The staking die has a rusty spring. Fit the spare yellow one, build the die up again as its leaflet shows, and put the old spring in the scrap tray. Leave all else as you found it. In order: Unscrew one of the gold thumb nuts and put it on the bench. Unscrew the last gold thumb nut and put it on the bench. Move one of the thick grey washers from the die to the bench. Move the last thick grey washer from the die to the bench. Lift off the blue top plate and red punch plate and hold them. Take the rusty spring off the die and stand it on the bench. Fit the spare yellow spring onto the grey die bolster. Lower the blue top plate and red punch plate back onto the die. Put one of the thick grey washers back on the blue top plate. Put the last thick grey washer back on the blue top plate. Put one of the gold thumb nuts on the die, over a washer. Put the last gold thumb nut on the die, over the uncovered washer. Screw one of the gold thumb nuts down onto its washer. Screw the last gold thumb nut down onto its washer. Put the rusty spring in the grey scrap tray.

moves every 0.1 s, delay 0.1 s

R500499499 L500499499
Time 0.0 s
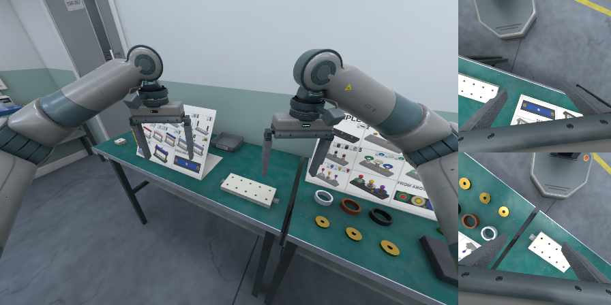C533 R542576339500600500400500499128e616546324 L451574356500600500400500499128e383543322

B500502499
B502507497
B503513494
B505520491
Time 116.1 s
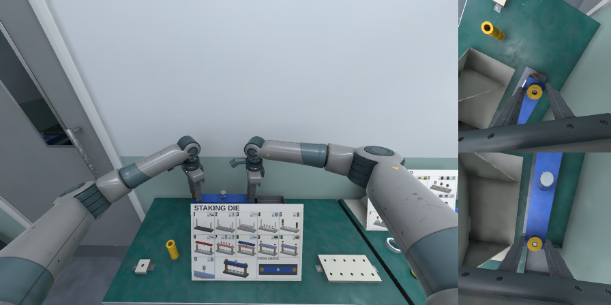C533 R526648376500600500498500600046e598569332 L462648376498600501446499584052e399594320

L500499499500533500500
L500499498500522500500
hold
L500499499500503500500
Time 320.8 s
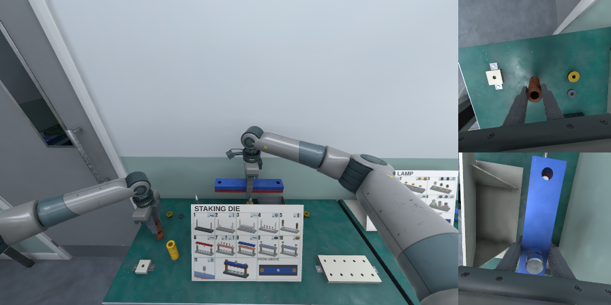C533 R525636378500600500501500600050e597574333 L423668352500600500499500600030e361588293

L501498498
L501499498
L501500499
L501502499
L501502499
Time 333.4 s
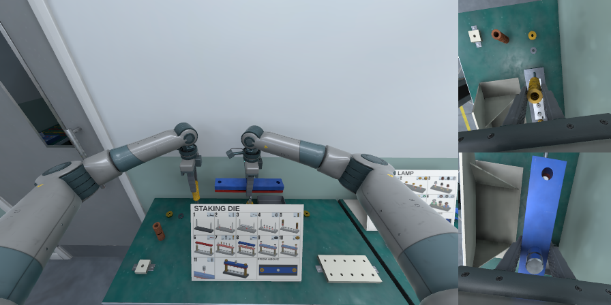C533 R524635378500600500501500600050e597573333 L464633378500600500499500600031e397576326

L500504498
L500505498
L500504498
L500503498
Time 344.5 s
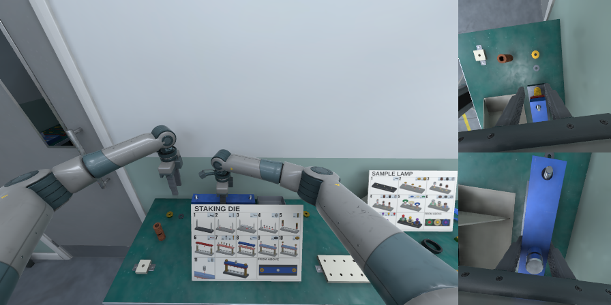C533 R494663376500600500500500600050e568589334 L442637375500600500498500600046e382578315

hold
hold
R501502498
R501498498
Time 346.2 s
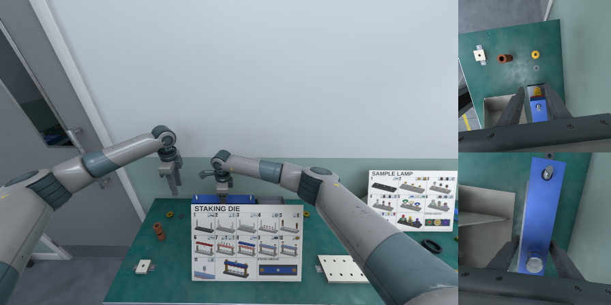C533 R494664376500600500500500600070e568589334 L442637375500600500498500600046e382578315

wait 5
R501494499 L500501499
R501486498 L499503500
R501471498 L497507501
R502458498 L496509502500500500503
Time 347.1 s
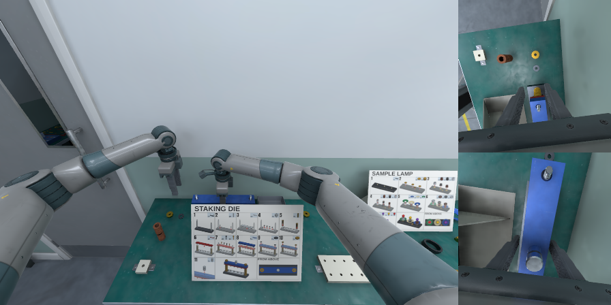C533 R494662376500600500500500600070e568588334 L442638375500600500498500600046e382579315

R504449499500500501500 L495512502
R507448498500500501497 L495514502500500501495
R517457499500499500509 L495515502
R530469500500499500497 L495515502
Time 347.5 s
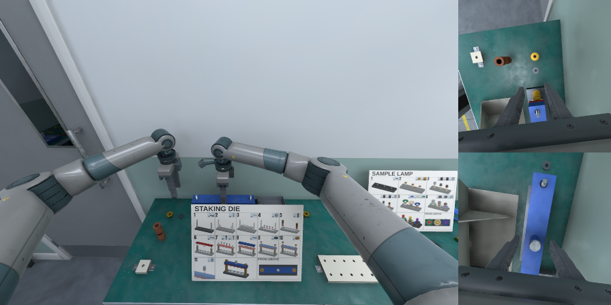C533 R495646375500600500500500600067e571580336 L440642376500600500498500600045e382580314

R544484501 L495515501
R554492502 L495516501
R560498502499500500497 L497516500
R561500503 L498517501
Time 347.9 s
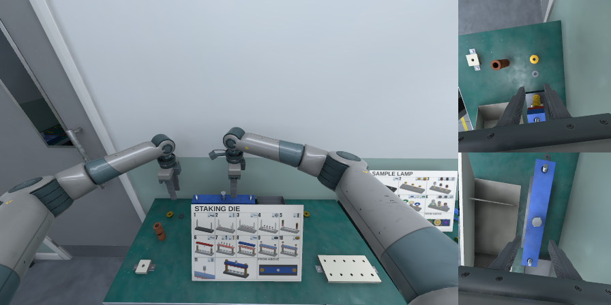C533 R511639376499600501499499600061e588575334 L437649377500600500498500600045e382584313

R561501502 L498517501
R561500501500500500497 L498517500
R560500500 L499517499
R560500501500500500497 L500516499
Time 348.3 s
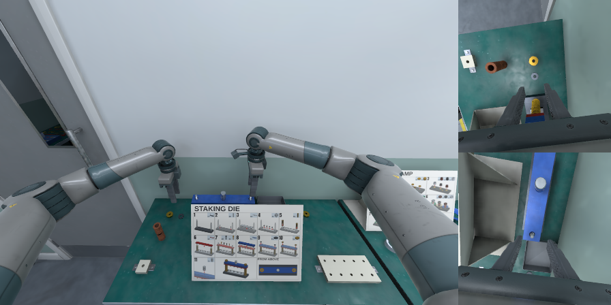C533 R529639378499600500499500600058e601575330 L436654378500600500498500600045e382586313

R560501501 L501516499
R561501501500500499497 L500516499
R561501501 L501517499
R561501501500500499497 L501516499
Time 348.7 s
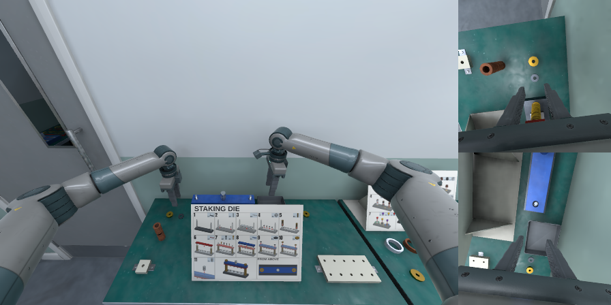C533 R550640379499600500499500600052e616575323 L436661378499600500498500600045e382589312

R560502501 L500517499
R559503502500500500497 L499517499
R555508502 L499518499
R550515501 L499517499
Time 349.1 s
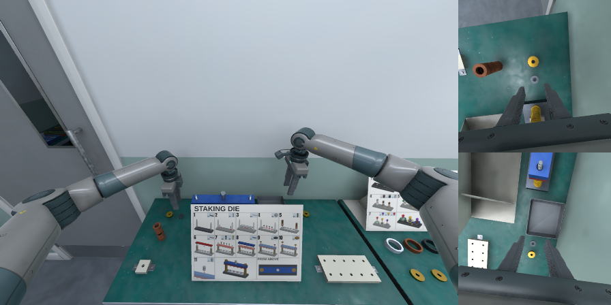C533 R574641380499600500498500600046e630574313 L436668378499600500498500600045e383593312

R539527500 L500517499
R528538500500500499497 L500517499
R518549499500500499496 L500518499e505506501
R512554500 L499518499
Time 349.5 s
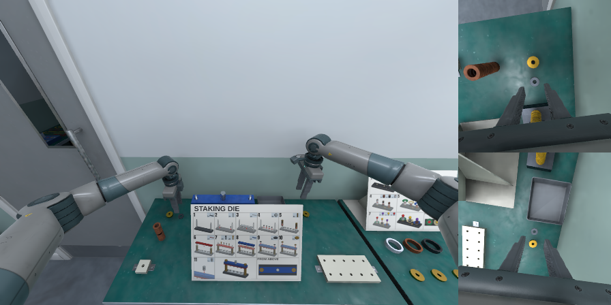C533 R588651381499600500498500600042e634579309 L436674378499600500498500600045e384596311

R507558499 L500517499
R504558499 L500517499
R501556499 L500517499
R500550499501500500505 L499516499
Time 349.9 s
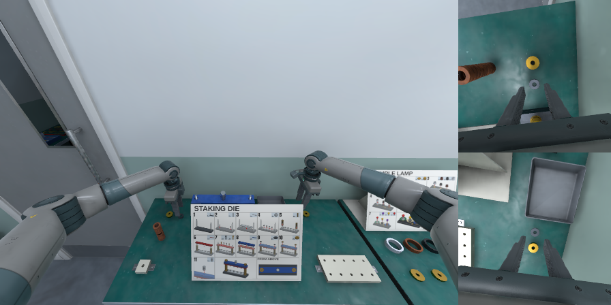C533 R590669381500600499499501600042e632586308 L436680378499600500498500600045e385598311

R500540499 L499512499
R500528499 L499508499
R500515499
R500505499500500500505 L500501498
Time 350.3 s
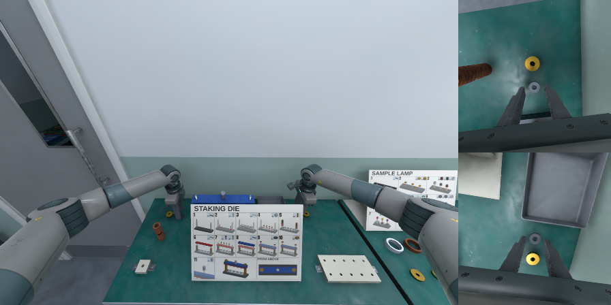C533 R591686381500600500499500600042e628594308 L436685378499600500498500600045e386600311

R500500499500500500497
hold
R499499499
hold
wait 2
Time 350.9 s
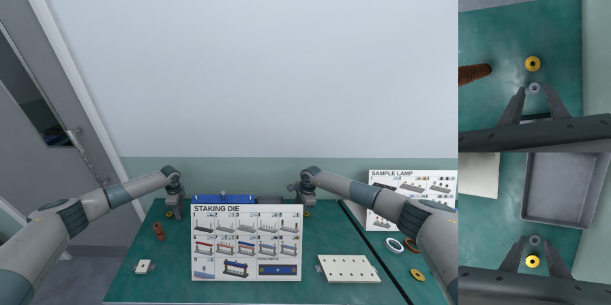C533 R591687381500600500499500600044e628595308 L436685378499600500498500600045e386600311

hold
R498498499 L498499500
hold
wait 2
R500499499500500500497 L500500499500500500503
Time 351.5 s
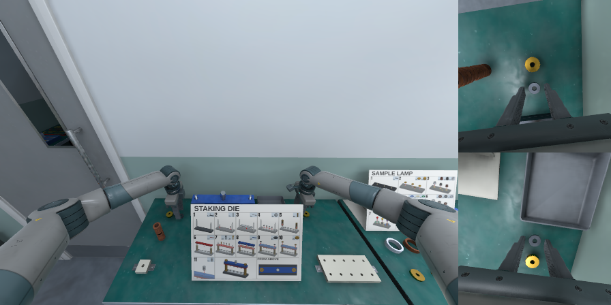C533 R590687381500600500499500600044e628595308 L435685378500600500498500600045e386600311

R499500499500500500496 L501501499
R499501499 L501502499500500500496
R499502499 L501504499
R499503499 L501505499
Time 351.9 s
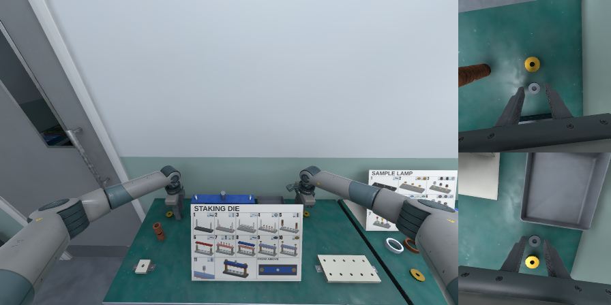C533 R590687381500600500499500600040e628595308 L436686378500600500498500600042e387601311

R499503499 L501506498
R499504499 L500505498
R500503499500500500505 L500505498
R500503499 L500505499
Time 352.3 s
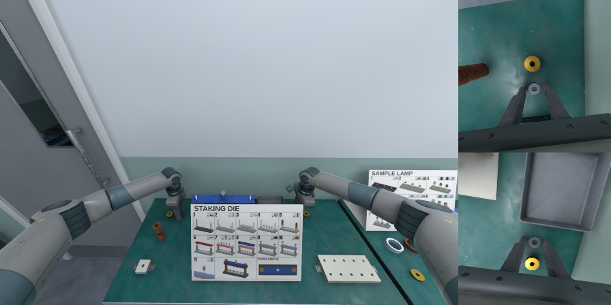C533 R590689381500600500499500600040e627596308 L436688378499600500498500600042e387602311

R500503499501500500497 L500504499
R500503499 L500503499
R500502499 L500502499
R500502499 L500502499
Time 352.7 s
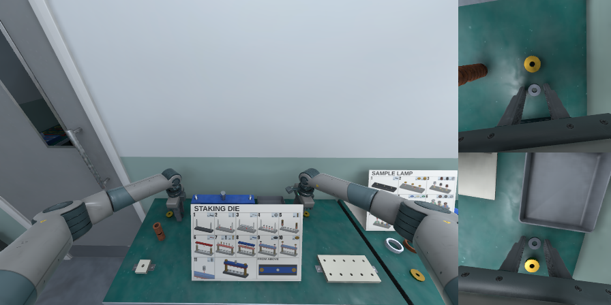C533 R590690381500600500498500600042e627596308 L436690378499600500498500600042e388603311

L499502499
R500501499
R500499499 L500499499
hold
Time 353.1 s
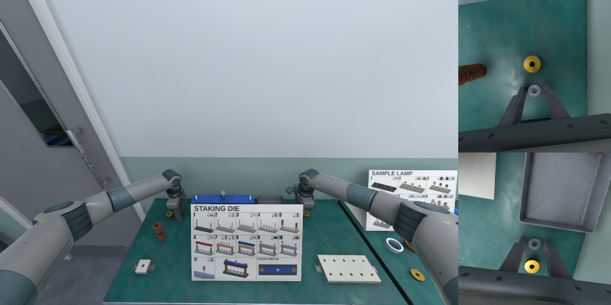C533 R590691381500600500498500600042e627597308 L436691378500600500498500600042e388603311

hold
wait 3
R500499499500500500496 L499499498500500500496
hold
hold
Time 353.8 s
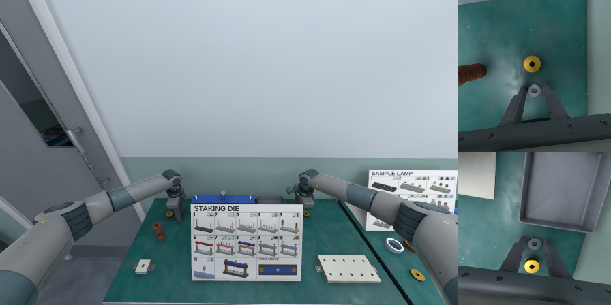C533 R590691381500600500499500600038e627597308 L436691378499600500498500600038e388603310

hold
R499499499500500500496 L499499499500500500496
hold
R499499499500500500496 L500499499500500500496
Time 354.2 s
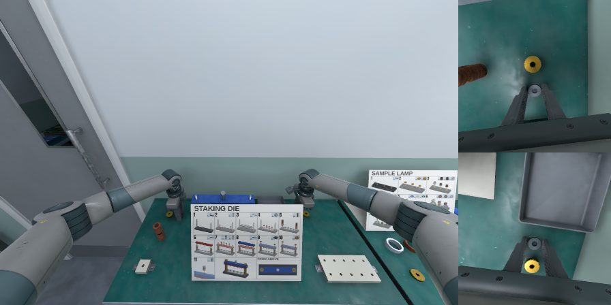C533 R590691381500600500499500600034e627597308 L436691378499600500498500600034e388603310

L500499499
R500499499500500500496 L500499499501500500496
hold
R500499499500500500496 L500499499500500500496
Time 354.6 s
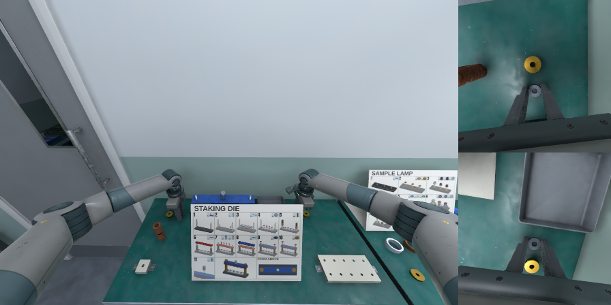C533 R590691381500600500499500600029e627597308 L436691378499600500498500600029e388603310

hold
hold
R500498499
R500492499 L499495499
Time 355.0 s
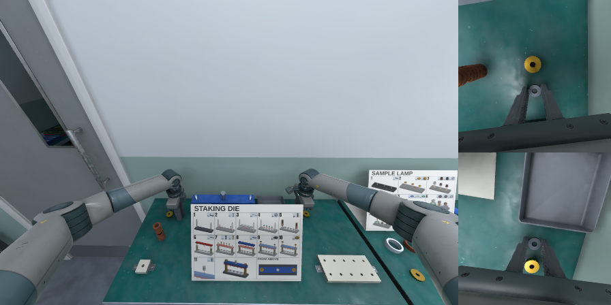C533 R590691381500600500499500600029e627597308 L436691378499600500498500600029e388603310

R500484500 L499489499
R500471499 L499480499
R499460499 L500473499
R498450498 L500466499
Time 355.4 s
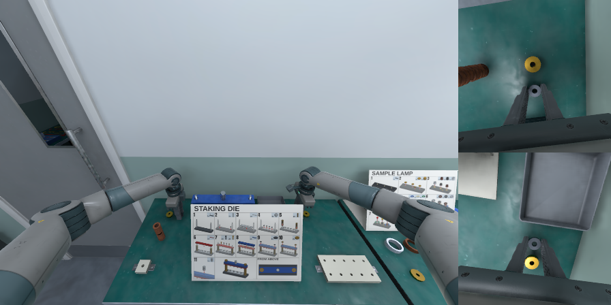C533 R590684381500600500499500600029e629593308 L436687378499600500498500600029e386601310

R497446499 L499462499
R497444499 L499461499500500499500
R498444500 L499461499
R499443500 L500462499
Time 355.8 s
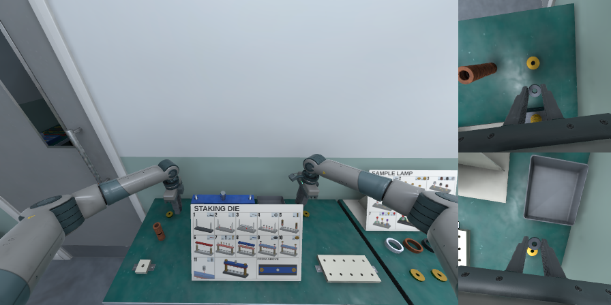C533 R589666381500600500499500600029e633584308 L436674378500600500498500600029e383595311

R499444500 L499461499
R497446499500499499500 L500461500
R493452498 L500460500e499480506
R479465496 L500461500e500480506
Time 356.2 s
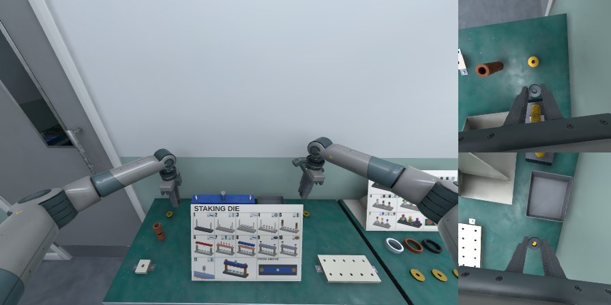C533 R589649382500600500498500600029e634578309 L436662378500600500498500600029e381591311

R464479495 L500461500500499500500e500480506
R452490495 L501463499
R446494496 L503465499
R444496495 L508471498
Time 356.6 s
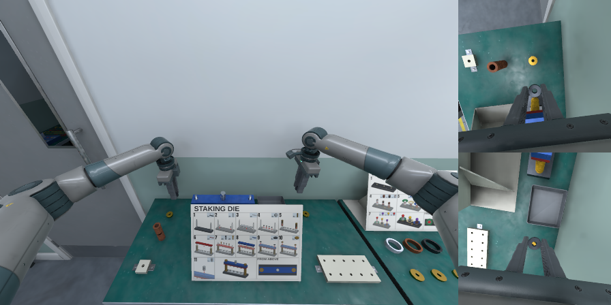C533 R578640381501600500498500600029e630575313 L436649379500600501498499600029e380584313

R444498493 L515477497
R444498494500500501500 L525486496
R444498495 L532492496
R444498496 L536496496
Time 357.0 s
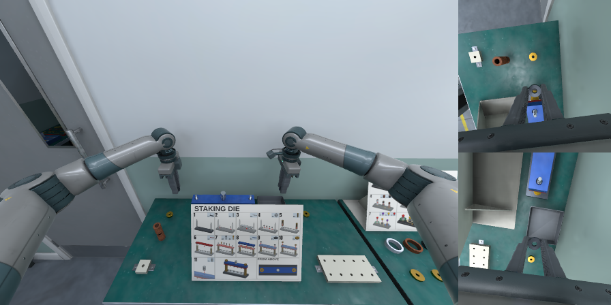C533 R556639378501600500498500600029e618576322 L442640378500600500497500600029e385580316

R445498495 L538497496
R445498494 L536498496
R448500493 L533501495
R455506494 L526508495
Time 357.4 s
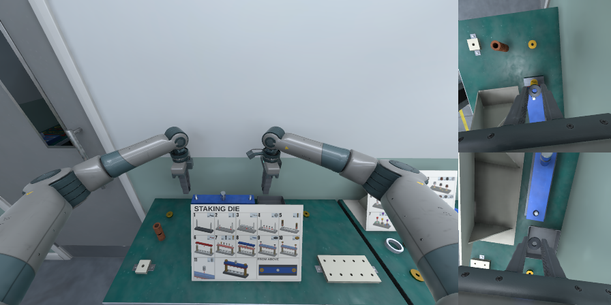C533 R537639377500600500498500600029e604577328 L455639377500600500498500600029e393581321

R465513495 L518514496
R479517496 L510516497
R491516498 L504513499
R498510499 L502507499
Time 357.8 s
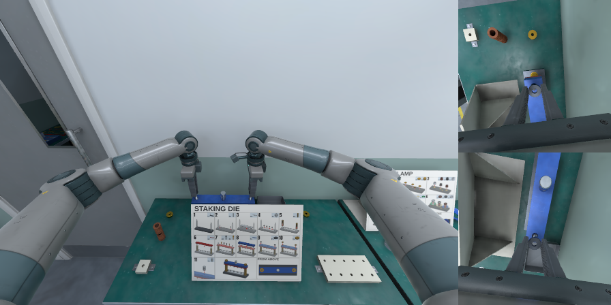C533 R525643375500600500498500600029e597580330 L461644376500600500497500600029e396584322

hold
hold
L500499498
hold
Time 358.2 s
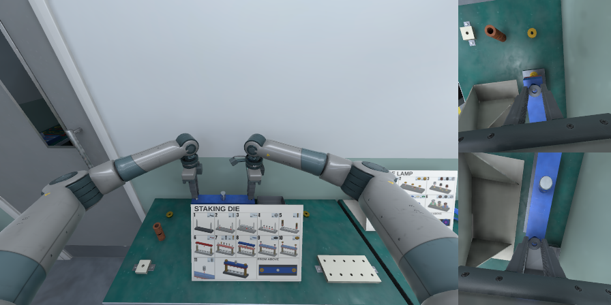C533 R525645375500600500498500600029e597581330 L461645376500600500498500600029e396585322

hold
R500500499 L500500498
R501501500 L501500498
R501501500 L501501498
R501502500 L501501498
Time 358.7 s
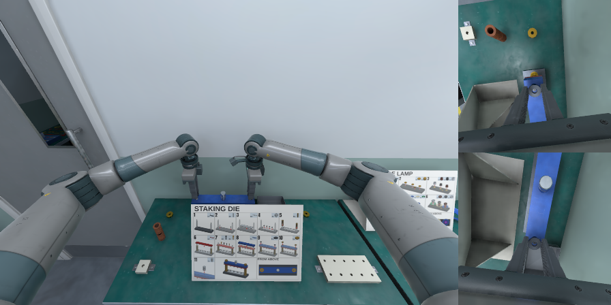C533 R525646376500600500498500600029e597581330 L461646376500600500497500600029e396585322

R501502500 L500503498
R500503499 L500503498
R500503499 L499503499
R500503498 L500503499
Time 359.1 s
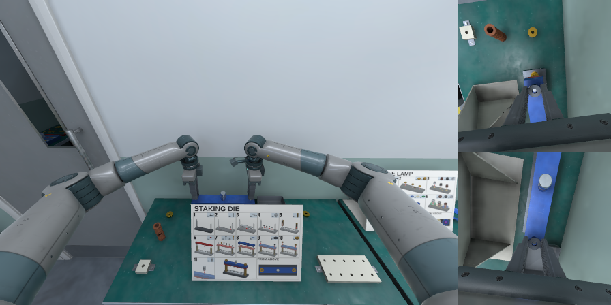C533 R525647376500600500498500600029e597582330 L461647376500600500498500600029e396586321

R500503499 L500504499
R500504499 L501504499e502500501
R500505499 L501504499
R500505499 L501504499
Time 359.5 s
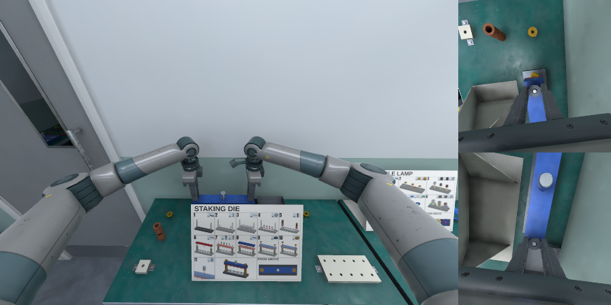C533 R525649376500600500498500600029e597582330 L462649376500600500498500600029e396586321

R500504499 L500505498
R500504499 L500504498
R500503499 L500504499
R500503499 L500503499
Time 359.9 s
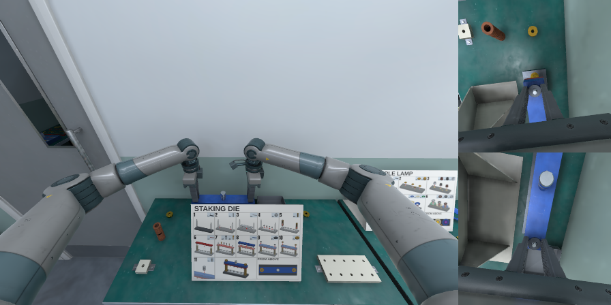C533 R525651376500600500498500600029e597583330 L462651376500600500497500600029e396587321

R500503499 L500503499
L500502499
R500502499 L500502499
L500502499
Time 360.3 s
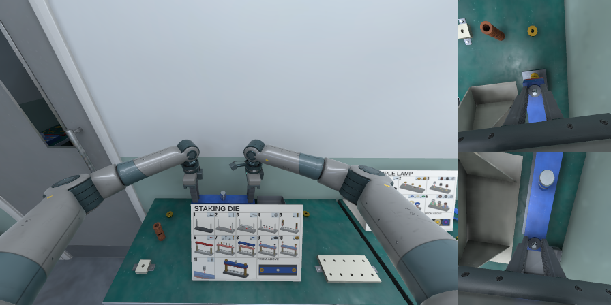C533 R525652376500600500498500600029e597584330 L461652376500600500498500600029e396587321

R500499499 L500499499
hold
hold
hold
hold
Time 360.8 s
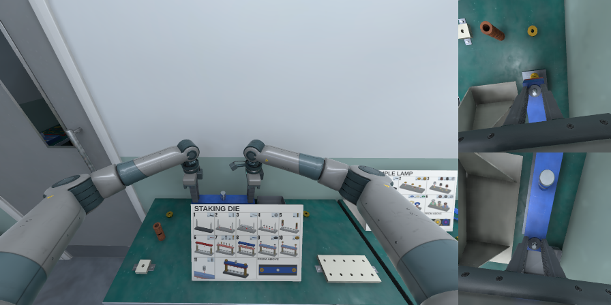C533 R525652376500600500498500600029e597584330 L461652376500600500498500600029e396587321

hold
R500499499500500500515 L500499499500500500515
hold
hold
R501499499
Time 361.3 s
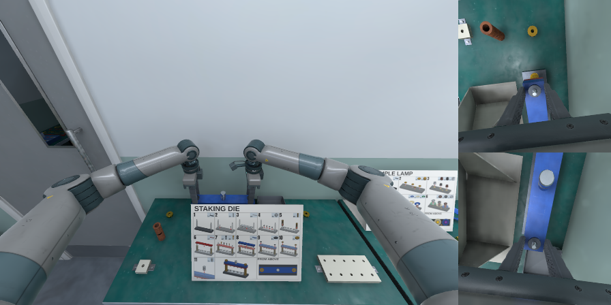C533 R525652376500600500498500600044e597584330 L461652376500600500497500600044e396587321

hold
hold
hold
L500499498
hold
hold
R501499498
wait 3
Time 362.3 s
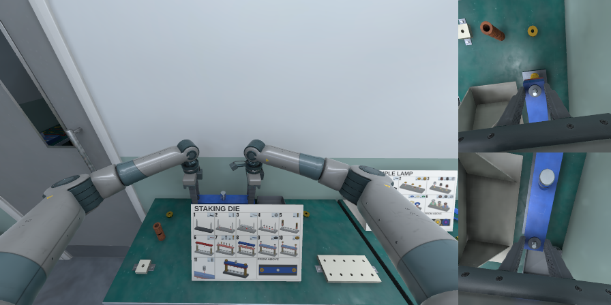C533 R526652376500600500498500600044e597584329 L461652376500600500498500600044e396588321

R500492499 L500492499
R500483499500500500505 L500483499500500500505
R502470499 L499472499
R506464499500498500497 L496467499500497500500
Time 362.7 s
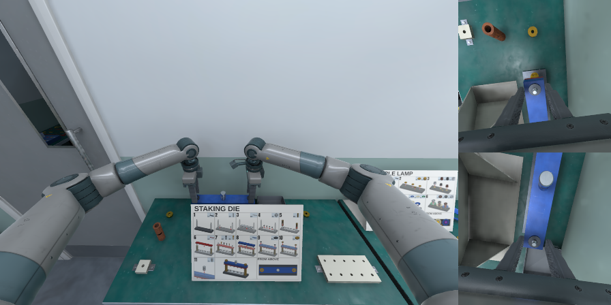C533 R526648376500600500498500600049e597583330 L461649376500600500498500600049e396586321

R516468501500493500500 L489472500500492500497
R526479501500487500500 L482482500500487500500
R536489501500483500500 L477492502500483500500
R541496501500481500500 L475497502500481500500
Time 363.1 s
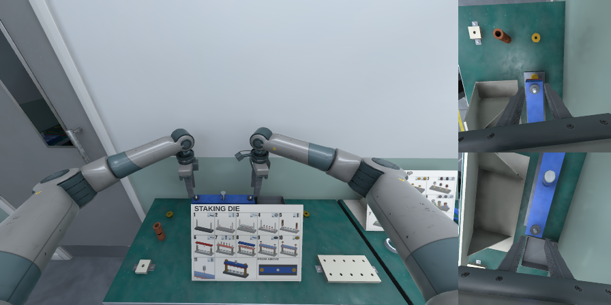C533 R533638377500600500485500599046e604576329 L456640376501600500484500599046e392582320

R543499500500479500500 L474501502500480500500
R542500500500479500504 L473501502500479500500
R541500501500479500500 L473501502500479500500
R541501502500479500497 L472501501500479500503
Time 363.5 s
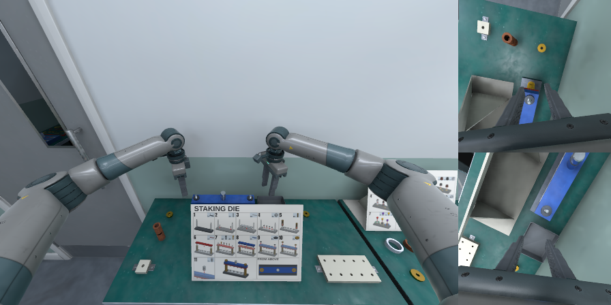C533 R548639378500600500460500592050e615575323 L446640377501600500460500591046e386583317

R542501502500479499500 L472502501500480501500
R543501501500479499500 L472502502500480501500
R543500501500479499500 L473501503500480500500
R543499501500479500500 L472501502500479500500e489498493
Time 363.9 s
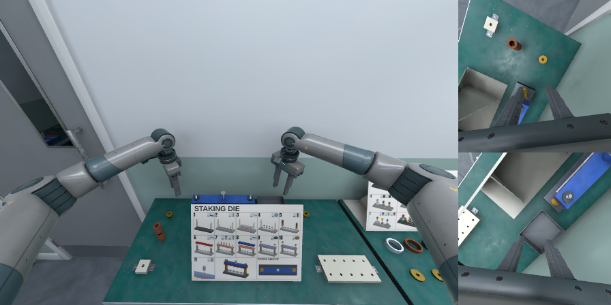C533 R564639379500600500438500578047e624574318 L437641378500600500438500579049e381583313

R543499501500479500500 L474503502500479500500
R543499501500479500505 L476505501500479500500
R543499502500479500500 L482510501500479500504
R542500502500479500500 L487514500500480500500
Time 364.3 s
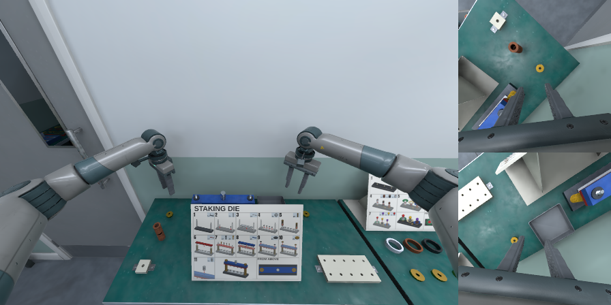C533 R577639380500600500421500562052e630573313 L429643379500600500422500562051e378583311

R541502502500479500497 L491518500500480500497
R539505502500479499500 L492519500500480500500
R533514501500479499500 L493520500500479500500
R526522501500479499500 L493520499500479500507
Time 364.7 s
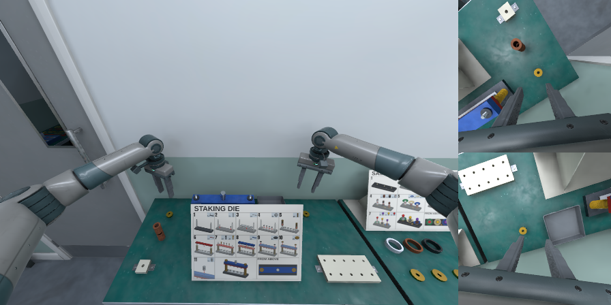C533 R591641381500600500408500539049e635572308 L425649379500600500409500541053e377586309

R521530501500479500500 L493520500501480500500
R519533501500480500500 L492520500501480500500
R518536501501480500500 L491520500500480500500
R516537501501482499500 L492522500500481500500
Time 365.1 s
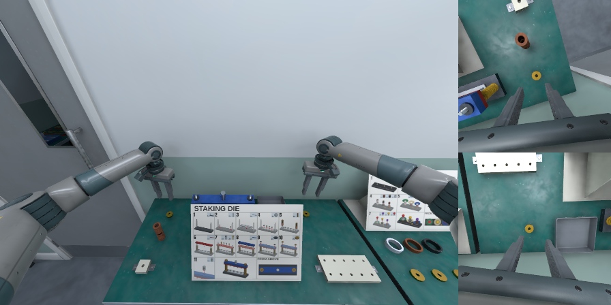C533 R600653382500600499401500512049e637577306 L422658380500600500401500513050e376592307

R513542500501487499500 L495530500500485500500
R508548499501492500500 L497538500500490500500
R504552498500496500500 L498546500e510518499
R501551499 L499547499
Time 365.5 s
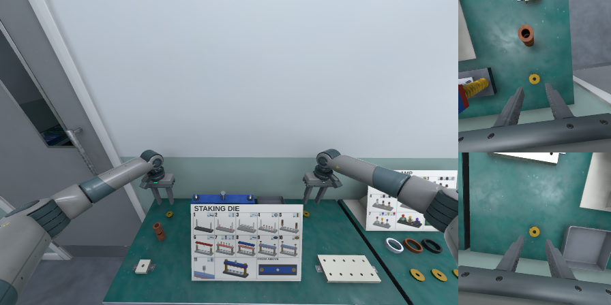C533 R603667382500600500400500499049e637582305 L421668380500600500400500499050e378596306

R500541499 L500539499
R499529499 L500528499501500500500
R499515499 L499515499
hold
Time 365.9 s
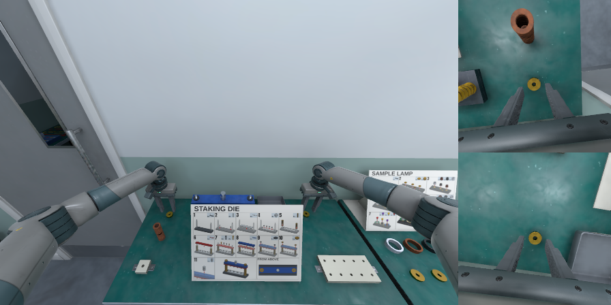C533 R604682382500600499400500498049e633590305 L421682380500600500400500498050e380602305

R499500499501500500500
hold
hold
hold
